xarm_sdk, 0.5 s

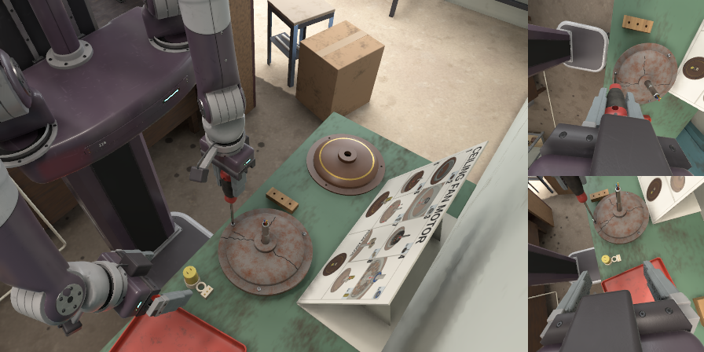R 368 -183 206, 4 58 -82, 100 -7 0, 94. L 322 43 200, 0 0 -100, 100 0 0, 33. Base. Camera 676 -288 865, -38 47 -80, 78 63 0
right.set_servo_cartesian([368.5, -183.0, 206.1, 179.9, -35.2, 86.1])
right.set_gripper_position(850)
left.set_servo_cartesian([322.1, 42.9, 200.1, -179.9, 0.1, 90.0])
left.set_gripper_position(301)
base.move(0.0, 0.0, 0.0)

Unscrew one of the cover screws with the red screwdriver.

right.set_servo_cartesian([368.8, -183.1, 206.1, 179.9, -35.2, 86.1])
left.set_servo_cartesian([316.9, 41.3, 198.0, -180.1, 0.1, 128.9])
left.set_gripper_position(212)
base.move(-0.1, 0.1, 0.0)
